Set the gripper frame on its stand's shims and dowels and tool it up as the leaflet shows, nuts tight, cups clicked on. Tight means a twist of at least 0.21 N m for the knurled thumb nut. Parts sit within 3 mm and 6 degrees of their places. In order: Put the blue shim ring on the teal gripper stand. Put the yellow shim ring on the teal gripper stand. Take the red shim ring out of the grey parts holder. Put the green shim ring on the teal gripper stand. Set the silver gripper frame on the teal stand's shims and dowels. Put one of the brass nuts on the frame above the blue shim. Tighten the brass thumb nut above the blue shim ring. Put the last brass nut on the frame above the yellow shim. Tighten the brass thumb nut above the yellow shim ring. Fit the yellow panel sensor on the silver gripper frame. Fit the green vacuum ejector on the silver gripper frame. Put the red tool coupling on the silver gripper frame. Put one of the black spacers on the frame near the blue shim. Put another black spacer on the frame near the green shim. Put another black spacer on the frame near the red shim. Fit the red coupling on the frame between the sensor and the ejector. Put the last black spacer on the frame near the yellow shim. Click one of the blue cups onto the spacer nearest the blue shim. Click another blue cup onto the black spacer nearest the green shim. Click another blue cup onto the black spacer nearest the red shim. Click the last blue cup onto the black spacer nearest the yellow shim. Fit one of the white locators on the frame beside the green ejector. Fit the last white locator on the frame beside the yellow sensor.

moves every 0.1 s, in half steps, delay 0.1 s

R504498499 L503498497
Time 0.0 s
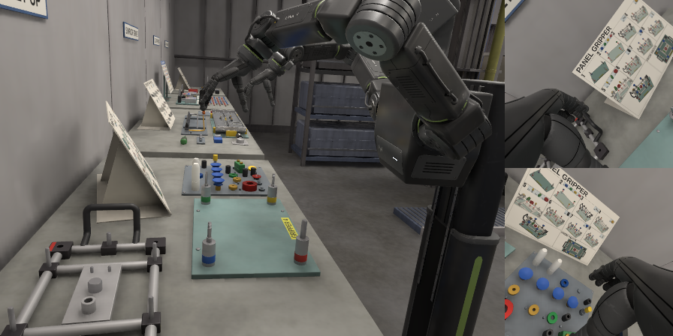C516 R507535568500600500400500502080t513490603i518589604m503590605r489590602l476588586e597486606 L485529475500600500600500498081t513510603i518411604m503410605r489410602l476412586e552482412

R504494499 L504494499
R503484497e497484499 L504484499e498486501
R501466497e495466498 L502468499e498470501
R501450497e497450497 L501450497e498454501
R504436499e499444496 L503438497e499448503
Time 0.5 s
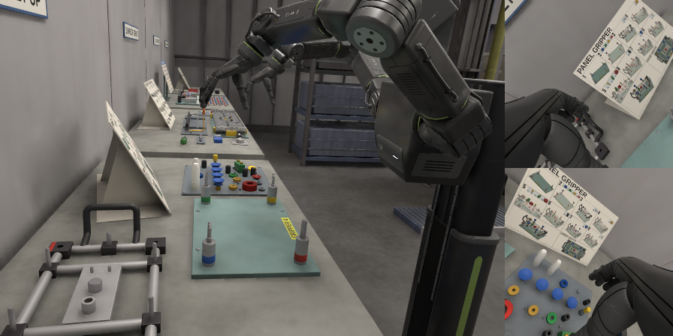C516 R508533568500600500400500502080t513490603i518589604m503590605r489590602l476588586e597484606 L485526475500600500600500498081t513510603i518411604m503410605r489410602l476412586e552480412

R504436499e499444498 L503436497e501446502
R504440499e497446499 L504440499e499448503
R501448497e496448499 L502446499e498450501
R501448497e496448499 L501448497e498450501
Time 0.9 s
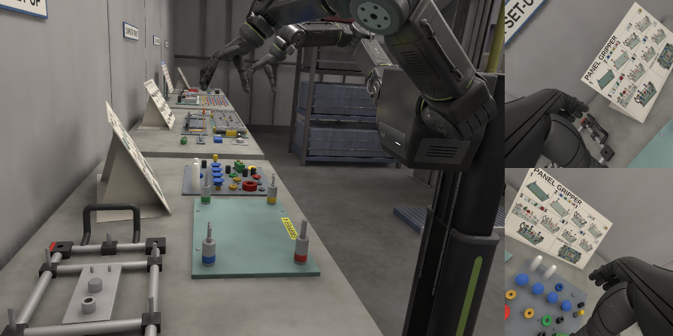C516 R508521569500600500400500502080t513490603i518589604m503590605r489590602l476588586e597472606 L485514475500600500600500498081t513510603i518411604m503410605r489410602l476412586e552468412

R501446497e497446499 L501448497e498450501
R504446499e497446499 L503448497e498448501
R504446499e497446499 L504446499e498448501
R504448499e496446499 L504448499e498448501
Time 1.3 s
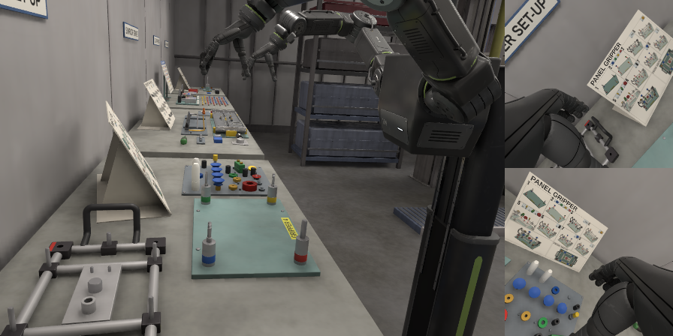C516 R507513569500600500400500502080t513490603i518589604m503590605r489590602l476588586e597465606 L485507475500600500600500498081t513510603i518411604m503410605r489410602l476412586e553461412

R501456497e494448500 L501456497e496450501
R501472497e496462499 L501474497e496466501
hold
hold
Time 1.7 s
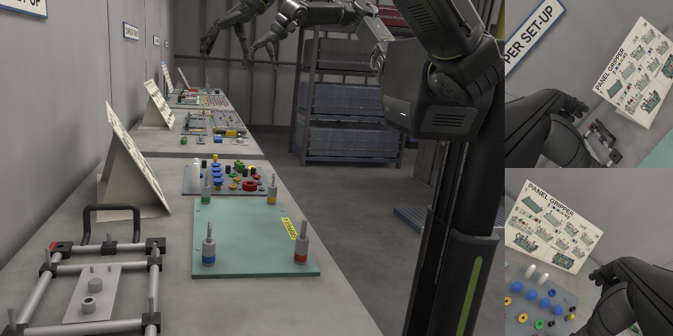C516 R507506569500600500400500502080t513490603i518589604m503590605r489590602l476588586e596457606 L485499475500600500600500498081t513510603i518411604m503410605r489410602l476412586e552453412

hold
L504496499
hold
hold
B501500505
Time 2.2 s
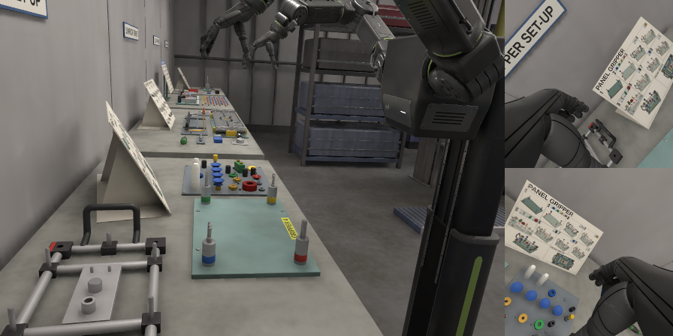C516 R507505569500600500400500502080t513490603i518589604m503590605r489590602l476588586e597456606 L485499475500600500600500498081t513510603i518411604m503410605r489410602l476412586e552452412

B505499518
B510498535
B515497551
B518496562
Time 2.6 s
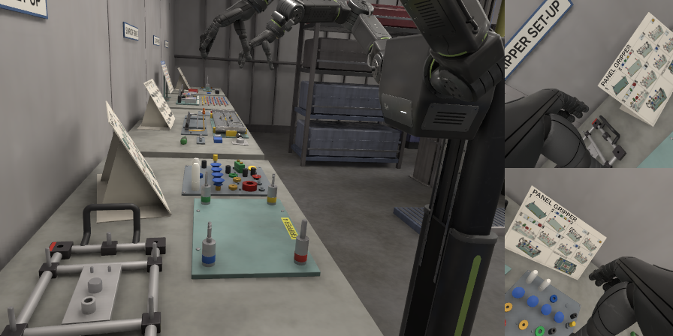C516 R502505563500600500400500496080t513490603i518589604m503590605r489590602l476588586e588456605 L485498469500600500600500504081t513510603i518411604m503410605r489410602l476412586e554452409

B519496567
B519496567
B517497563
B515497553
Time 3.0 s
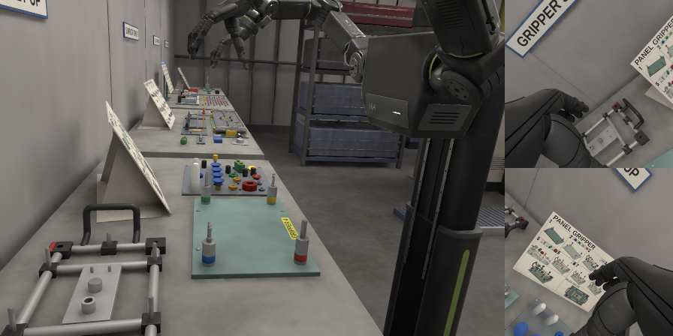C516 R482506539501600500403501478080t513490603i518589604m503590605r489590602l476588586e560456597 L482499443500600500597500522081t513510603i518411604m503410605r489410602l476412586e563452398

B511498538
B506499520
hold
hold
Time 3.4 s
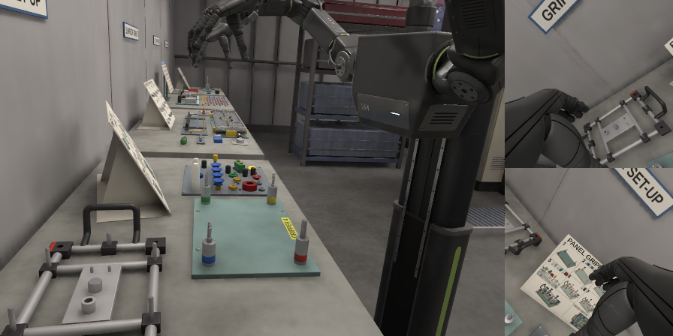C516 R472505523500600500406501466080t513490603i518589604m503590605r489590602l476588586e543456589 L484499427500600500594500534081t513510603i518411604m503410605r489410602l476412586e570452392

hold
hold
hold
hold
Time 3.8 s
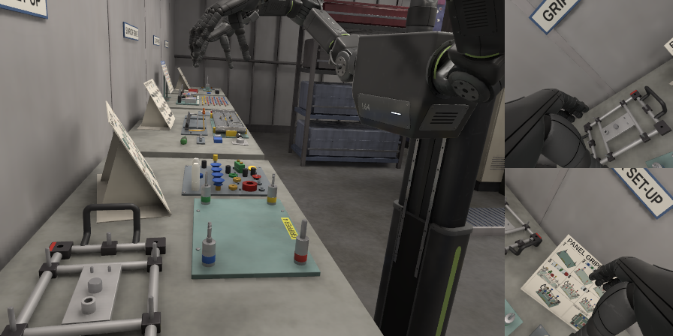C516 R473505523500600500406500466080t513490603i518589604m503590605r489590602l476588586e543456589 L485499428500600500594500534081t513510603i518411604m503410605r489410602l476412586e570452392

hold
hold
hold
Rm500498500
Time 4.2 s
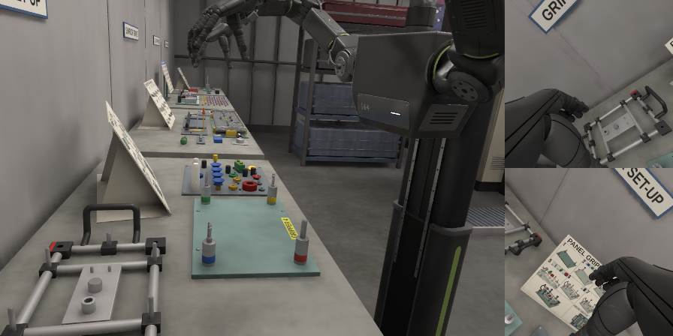C516 R473505523500600500406500466080t513490603i518589604m503590605r489590602l476588586e543456589 L484499428500600500594500534081t513510603i518411604m503410605r489410602l476412586e570452392

Ri498500500m500484499r500491501l500498501
Ri496500500m500463488r500464495l502480506
Ri496500500m501453468r502446473l505455497
Ri497500500m502464463r502456456l506448474
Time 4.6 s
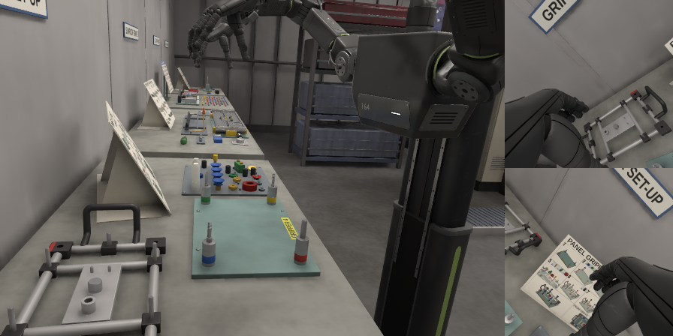C516 R473505523500600500406500466078t513490603i516589604m503572603r489577603l477583588e543456589 L484499428500600500594500534081t513510603i518411604m503410605r489410602l476412586e570452392

Rm502483472r502478462l504466460
hold
Rm500498494r500500495l500500487
Rm500500496r500500498l501500498
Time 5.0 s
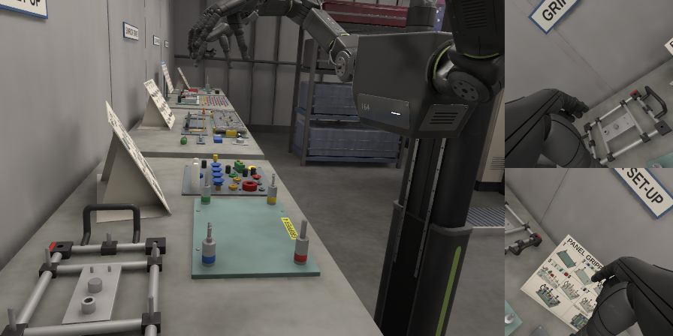C516 R473505523500600500406500466060t513489603i513589604m505537566r491533560l482532555e543456589 L484499428500600500594500534081t513510603i518411604m503410605r489410602l476412586e570452392

R500496506r500501496l500500498
R489486534501500504500r500501497
R471472585503500508500
R458466643503500509500
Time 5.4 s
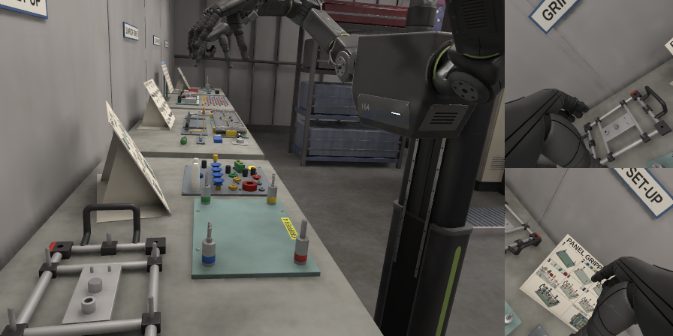C516 R472505525500600500406500466061t513489603i513589604m505537563r491534556l482533551e544457590 L484499428500600500594500534081t513510603i518411604m503410605r489410602l476412586e570452392

R454478686505496507500e532602571
R460508703503486503500e524628566
R467548686504472499500
R472580642501460496500
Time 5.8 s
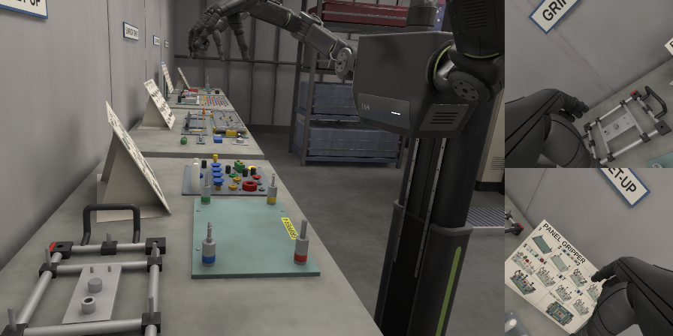C516 R464501553495600501407496464061t513489603i513589604m505537562r491534556l482533551e549474602 L485499428500600500594500534081t513510603i518411604m503410605r489410602l476412586e570452392

R476596587500452494500e465636502
R480590539501452496500e457608488
R487570511501460497500e462574484
R495540498502474499500
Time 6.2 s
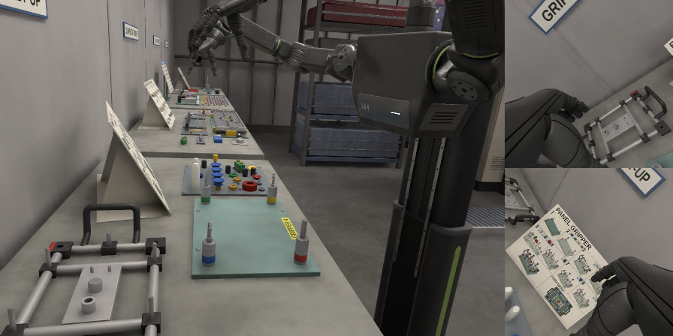C516 R458517573498600498421498438061t513489603i513589604m505537562r491534556l482533551e543501604 L484499428500600500594500534081t513510603i518411604m503410605r489410602l476412586e570452392

hold
hold
R506498500500500500500
hold
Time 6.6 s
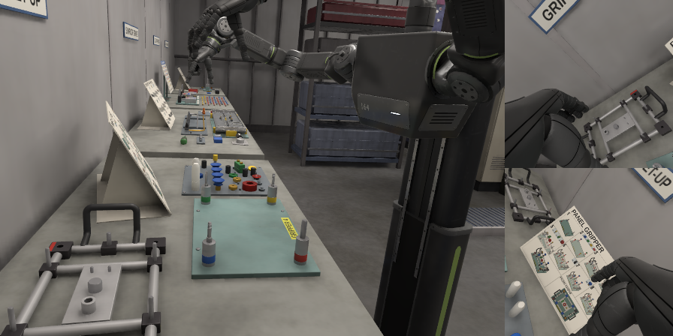C516 R457520572499600499427498432061t513489603i513589604m505537562r491534556l482533551e542503603 L484499428500600500594500534081t513510603i518411604m503410605r489410602l476412586e570452392

hold
R504510499t500505501i500495501 L508492493
R506524498t500509500i500490499e513480508 L517486488
R506544498t500512496i500488494e522462513 L533484473
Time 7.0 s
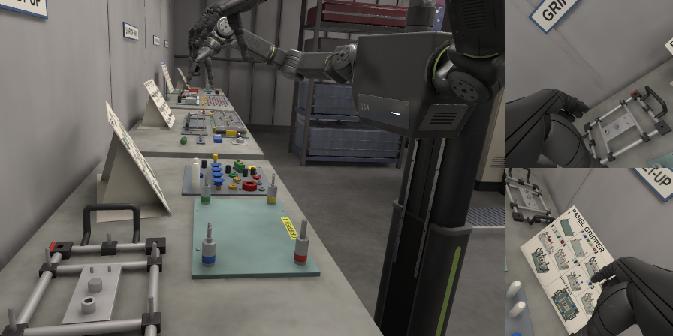C516 R457521572499600499426498432056t513492604i513586605m505537562r491534556l482533551e542503603 L485498427500600500594500534081t513510603i518411604m503410605r489410602l476412586e570452392

R508562499t500513489i500486487e522450513 L549490459
R508582499t500512487i500489488 L568502442
R506600500t500510490i500496494 L583514428
R506614498t500507498i500495499m500500499r500500499l500500499 L592526418
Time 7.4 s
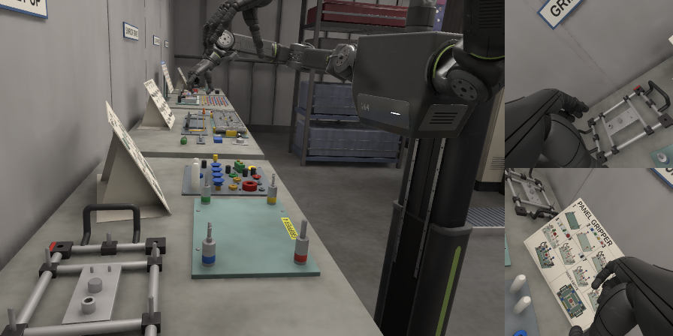C516 R458533572499600499426498432031t513508594i513568592m505537562r491534556l482533551e546495605 L493497420500600500594500534081t513510603i518411604m503410605r489410602l476412586e577452386

R506624498t500499500i500500499m499500500 L595532415e596536430
R504628499t500503499i500499500m499500500 L597540416e599546433
R504628501t501513496i502490496m500500498r500500498l501500499 L598546418e599556439
R504628501t500499499i500499500m501500500r500500501l501500500 L598554418
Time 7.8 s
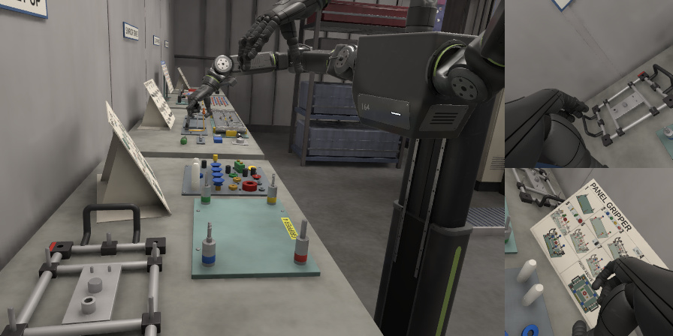C516 R458555572499600498426498432027t513512592i513567592m504537562r491534555l482533550e546497605 L509503406499600500594501534081t513510603i518411604m503410605r489410602l476412586e594458373

R504626499t500498500r500500501 L596560419
R506626498i499505501l500500501 L592566420
R504624499t500498500 L589570421
R504618499 L584578427
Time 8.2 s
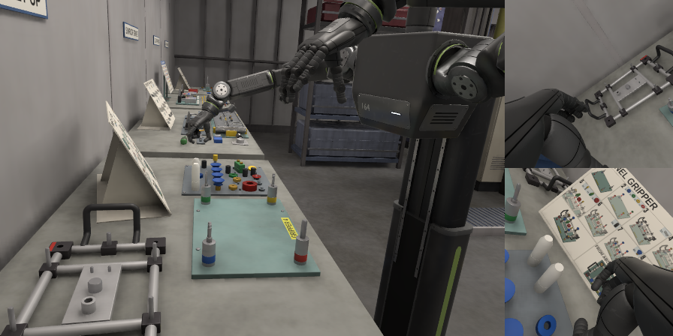C516 R458577572499600498426498432025t513513591i513566592m506537562r492534555l482533550e544510603 L525513392499600500594501533081t513510603i518411604m503410605r489410602l476412586e612473363

R504606499 L581584431
R502586499 L577594436
R502568499 L572600440e591606516
R502546499 L562606448e581578524
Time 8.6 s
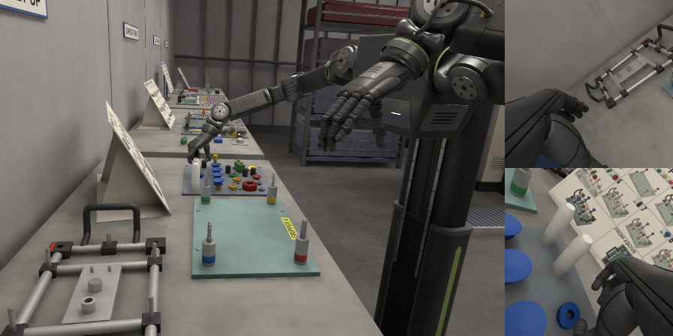C516 R458595572499600498426498432026t513513591i513566591m506537562r492534556l482533550e542523599 L539528380499600500594500533081t513510603i518411604m503410605r489410602l476412586e629494361

R503530501 L550606456e571550526
L538598469
L525584480
L516566490
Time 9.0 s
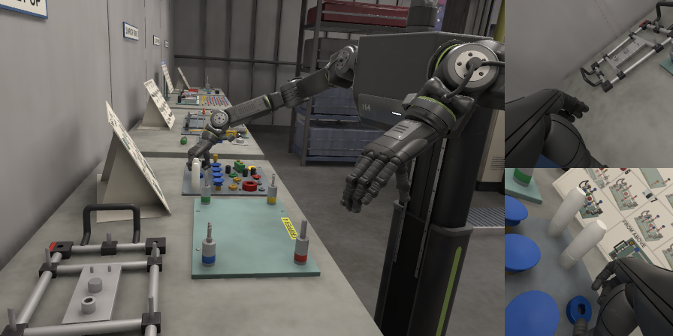C516 R458601572499600499426498432026t513513591i513566591m506537562r492534556l482533550e542528597 L547546373500600500594500533081t513510603i518411604m503410605r489410602l476412586e642506365

L507548495
L504530499
L502516499
hold
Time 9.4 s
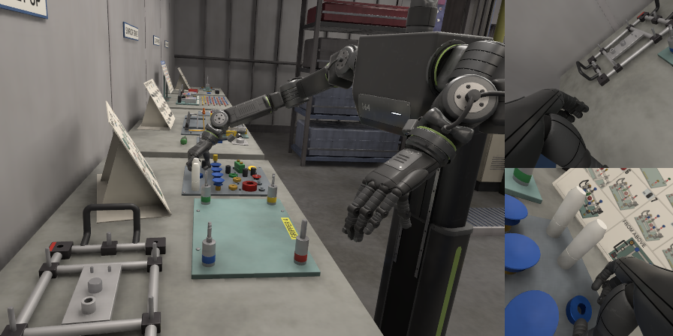C516 R458601572499600499426498432026t513513591i513566591m506537562r492534556l482533550e542528597 L548555372500600500594500534081t513510603i518411604m503410605r489410602l476412586e644507366

L503502501
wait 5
L504498501
hold
hold
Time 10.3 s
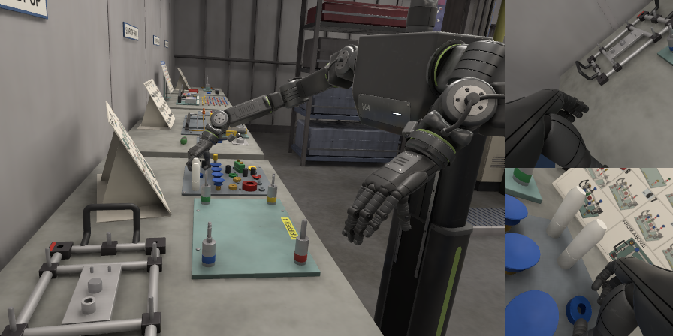C516 R458601572499600499426498432026t513513591i513566591m506537562r492534556l482533550e542528597 L548555372500600500594500534081t513510603i518411604m503410605r489410602l476412586e644507366

hold
R503504501
R501512502
R501522502
R500526500
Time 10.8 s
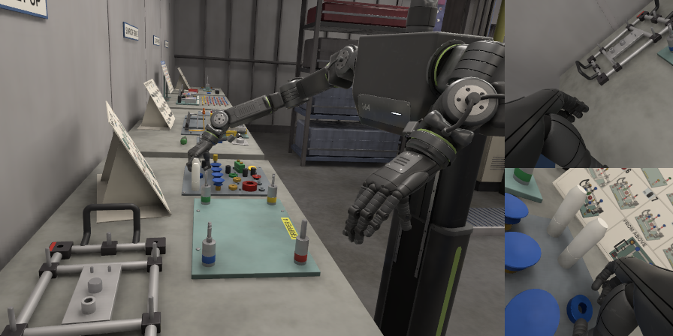C516 R458602572499600499426498432026t513513591i513566591m506537562r492534556l482533550e541529596 L548555372500600500594500534081t513510603i518411604m503410605r489410602l476412586e645507366

R500526500
R500522500t500503500i500497500
R501514502t500505500i500495500
R502508499
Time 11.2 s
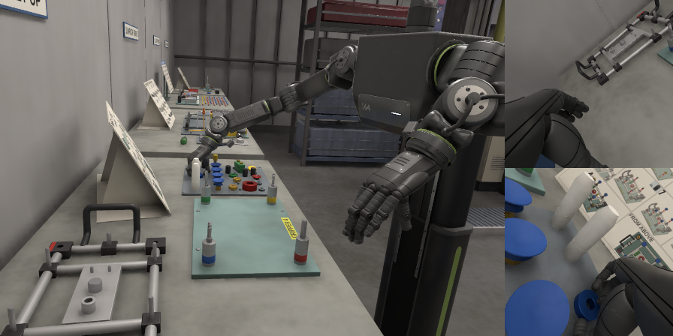C516 R458607572499600499426498432024t513514591i513565591m506537562r492534556l482533550e541533594 L548555372500600500594500534081t513510603i518411604m503410605r489410602l476412586e645507366

Ri501495500
Ri501495500
Rt501500500i500498500
Rt500499500m500500499r500500499l500500499
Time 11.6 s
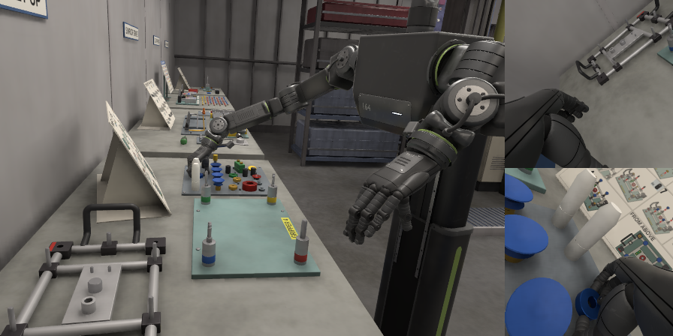C516 R458607572499600499426498432019t513516590i514560591m506537562r492534556l482533550e541533594 L548556372500600500594500534081t513510603i518411604m503410605r489410602l476412586e645507366

Rm500500498r500500498l500500498
Rt500502500i500497500m500500497
R503500501t501502500r500500497l501500498
R503498501m500500498l501501498
hold
R503498501
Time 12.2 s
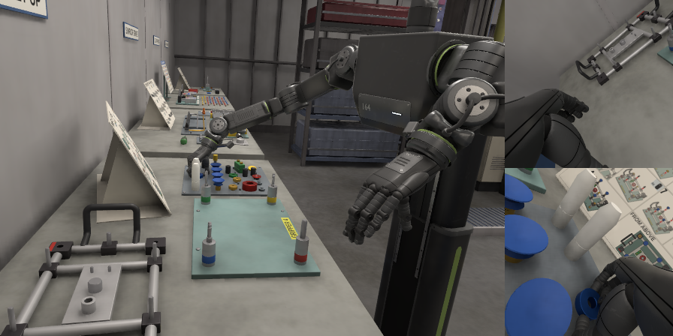C516 R458607572499600499426498432018t514517590i514560591m506537559r492534552l482533548e541533594 L548556372500600500594500534081t513510603i518411604m503410605r489410602l476412586e645507366

R503492501
R503484501
R502466499
R501450497
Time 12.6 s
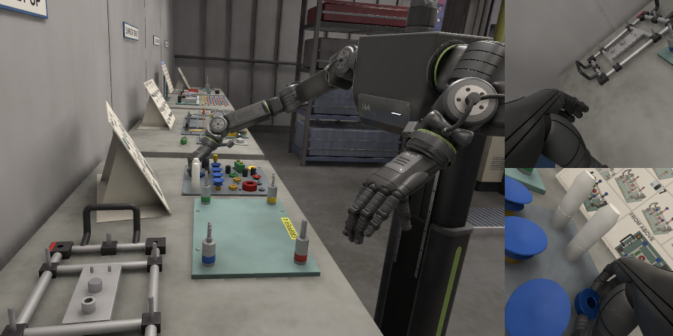C516 R458605572499600499426498432018t514517590i514560592m506537558r492534552l482534547e541531595 L548555372500600500594500534081t513510603i518411604m503410605r489410602l476412586e645507366

R503428490497500499500
R506410481
R509394461497500497500
R511388443497500497500
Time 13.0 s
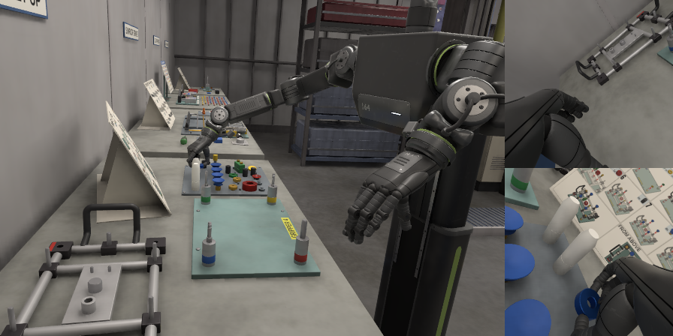C516 R458593570499600498426498433018t514517590i514560592m506537558r492534552l482534547e542521600 L548555372500600500594500534081t513510603i518411604m503410605r489410602l476412586e645507366

R515392422494500496500
R518402407
R520418391495500498500
R521430382495500498500
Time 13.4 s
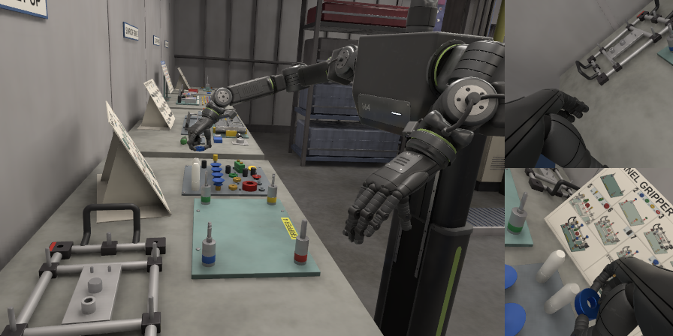C516 R460577559501600496426498433018t514517590i514559592m506537558r492534552l482534547e543514602 L548555372500600500594500534081t513510603i518411604m503410605r489410602l476412586e645507366

R522444373494500496500
R522454371t499501500m500500499r500501499l500500499
R522464367495500498500
R524470366495500498500
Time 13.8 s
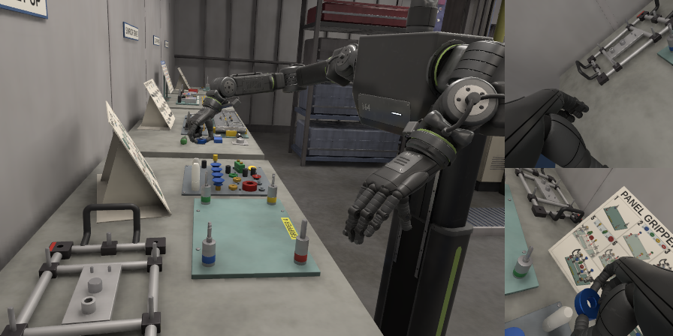C516 R464565535503600494426498433018t514517591i514559592m506537558r492534551l482534546e537519598 L548555372500600500594500534081t513510603i518411604m503410605r489410602l476412586e645507366

R524478364495500498500
R524484364495500498500
R525490363495498498500
R525494363495498498500
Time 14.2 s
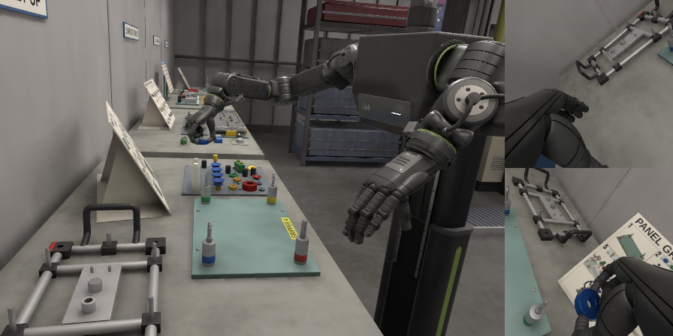C516 R468562511505600491426498433018t513517591i514559592m506537557r492535551l482534546e529530586 L548555372500600500594500534081t513510603i518411604m503410605r489410602l476412586e645507366

R525500363495500498500
R524504366495500498500
R524506366495500498500e457534397
R524510366497500497500e454514402
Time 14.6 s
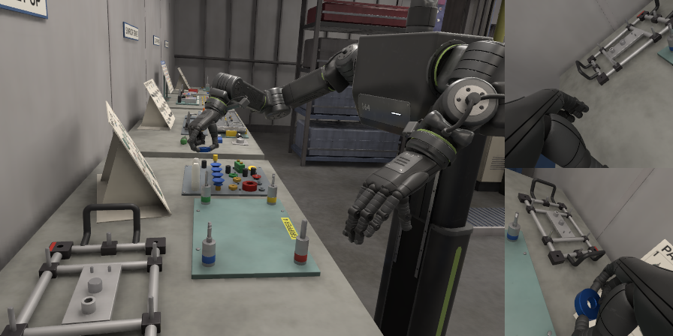C516 R472562487507599489426498433018t513517591i514559592m506537557r492535551l482534546e521538569 L548555372500600500594500534081t513510603i518411604m503410605r489410602l476412586e645507366

R526512365497500497500e459508398 L503498501
R524516366495500498500e468514393
R524520366495500498500
R525524368495500498500
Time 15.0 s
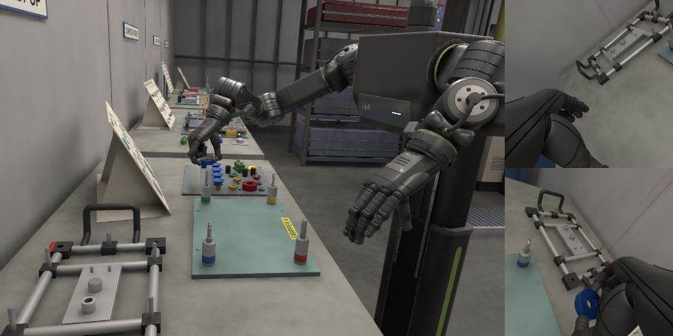C516 R476565463509599487426498433018t513517591i514559592m506537557r492535551l482534546e515541550 L548555372500600500594500534081t513510603i518411604m503410605r489410602l476412586e645507367

R523528369495500498500
R524532372495500498500
R521534382
R520536395496500499500
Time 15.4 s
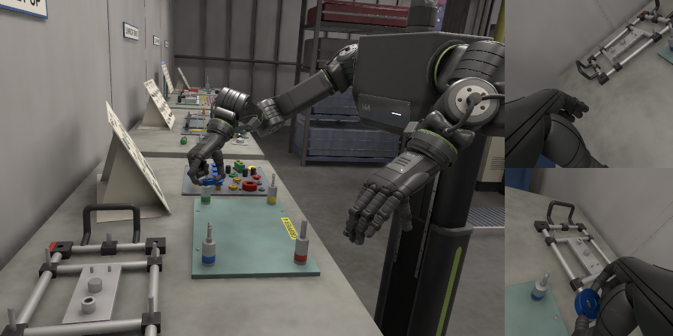C516 R480570439512598485426499433018t513517591i514559592m506537557r492535551l482534546e515543530 L548555372500600500594500534081t513510603i518411604m503410605r489410602l476412586e645507367

R516536415496500499500
R512536438
R507530466
R503524486
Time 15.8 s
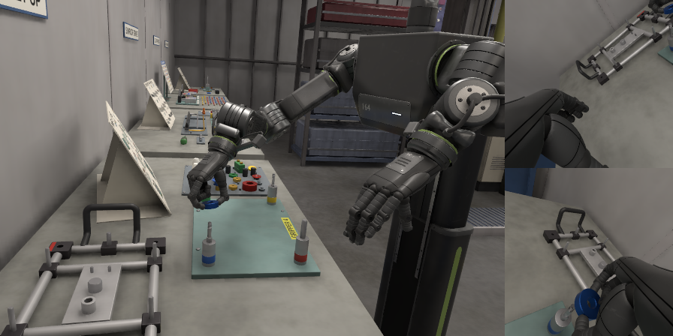C516 R483575425512598484426498433018t513517591i514559592m506537557r492535551l482534546e517544520 L548556372500600500594500534081t513510603i518411604m503410605r489410602l476412586e645507367

hold
hold
hold
hold
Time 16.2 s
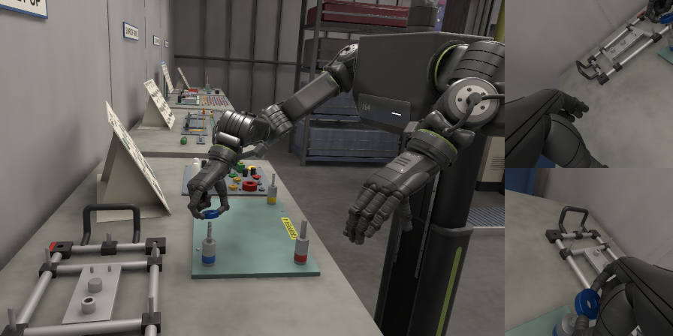C516 R483578423512598484426498433018t513517591i514559592m506537557r492535551l482534546e518545518 L548555372500600500594500534081t513510603i518411604m503410605r489410602l476412586e645507366

hold
hold
R500498506
hold
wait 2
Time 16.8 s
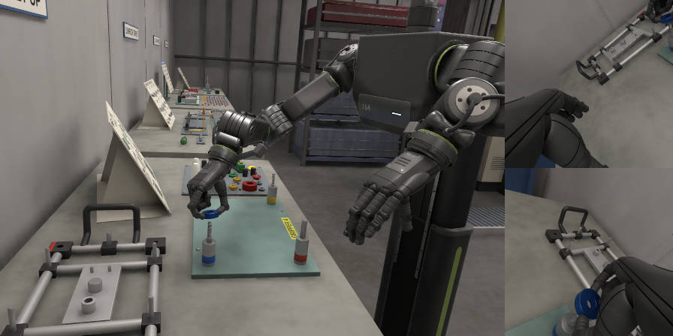C516 R483578424512598483426498433018t513517591i514559592m506537557r492535551l482534546e518545518 L548555372500600500594500534081t513510603i518411604m503410605r489410602l476412586e645507367

hold
R501506502
R501512502
R501518502
R501518502
